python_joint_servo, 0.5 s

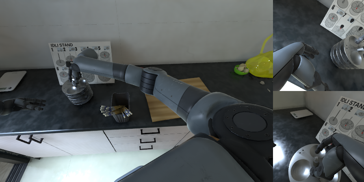R joints 66 16 -55 56 66 -48 39, 716 92 159, -20 44 -88, 96 28 -8, 24, tips 17 18 124, 26 74 125, 6 44 74, -13 41 65. L joints 57 71 -81 66 -40 48 -160, 625 273 149, -22 -79 -57, -81 -18 56, 96, tips 17 13 122, 29 -106 123, 6 -107 125, -18 -107 121. Torso joints 756. Camera 119 -34 655, 57 -28 -77, -44 -90 0
right.servo_j([1.148, 0.280, -0.968, 0.973, 1.156, -0.835, 0.681])
right.gripper.move(0.024)
right.move_thumb(0.017, 0.018, 0.124)
right.move_index(0.026, 0.074, 0.125)
right.move_middle(0.006, 0.044, 0.074)
right.move_ring(-0.013, 0.041, 0.065)
left.servo_j([0.993, 1.244, -1.420, 1.152, -0.692, 0.832, -2.787])
left.gripper.move(0.096)
left.move_thumb(0.017, 0.013, 0.122)
left.move_index(0.029, -0.106, 0.123)
left.move_middle(0.006, -0.107, 0.125)
left.move_ring(-0.018, -0.107, 0.121)
torso.move(0.756)

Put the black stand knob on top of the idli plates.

right.servo_j([1.151, 0.332, -0.937, 1.008, 1.186, -0.873, 0.653])
right.gripper.move(0.030)
right.move_thumb(0.017, 0.013, 0.124)
right.move_index(0.026, 0.079, 0.125)
right.move_middle(0.006, 0.044, 0.075)
right.move_ring(-0.013, 0.040, 0.067)
left.servo_j([0.993, 1.244, -1.420, 1.153, -0.693, 0.832, -2.786])
